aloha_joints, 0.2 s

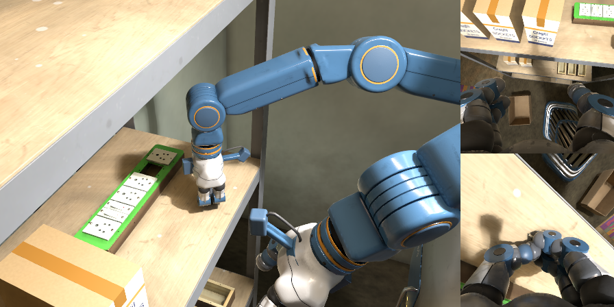R joints -16 77 5 42 -26 70 -97, 618 34 18, 0 0 -100, -58 82 0, 0, tips 0 -7 107, 16 4 110, -16 5 110. L joints -106 12 -135 132 13 14 57, 398 359 209, 57 10 -82, 17 -98 0, 84, tips 0 54 116, 15 -53 117, -15 -52 117. Torso joints 339. Camera 317 678 674, 29 -74 -61, -93 -36 0
[-1.856, 0.207, -2.349, 2.299, 0.219, 0.252, 0.998, 0.73, 0.000, 0.054, 0.116, 0.015, -0.053, 0.117, -0.015, -0.052, 0.117, -0.287, 1.342, 0.090, 0.733, -0.447, 1.216, -1.686, 0.00, 0.000, -0.007, 0.107, 0.016, 0.004, 0.110, -0.016, 0.005, 0.110, 0.339]

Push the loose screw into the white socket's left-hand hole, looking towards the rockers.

[-1.856, 0.207, -2.349, 2.299, 0.219, 0.252, 0.998, 0.74, 0.000, 0.054, 0.116, 0.015, -0.053, 0.117, -0.015, -0.053, 0.117, -0.293, 1.321, 0.092, 0.737, -0.444, 1.235, -1.686, 0.00, 0.000, -0.006, 0.106, 0.016, 0.004, 0.110, -0.015, 0.005, 0.110, 0.339]
